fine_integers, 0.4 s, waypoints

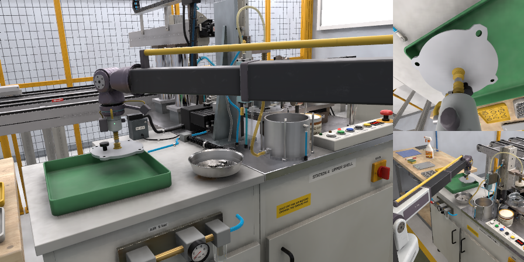R 1045 -268 63, 0 0 -100, -50 87 0, 0. Camera 577 538 338, 26 -93 -26, -96 -26 -6
104452,-26763,6349,-8054,30363,63,0

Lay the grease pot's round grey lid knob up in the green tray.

104208,-26840,2666,-8059,30352,61,0
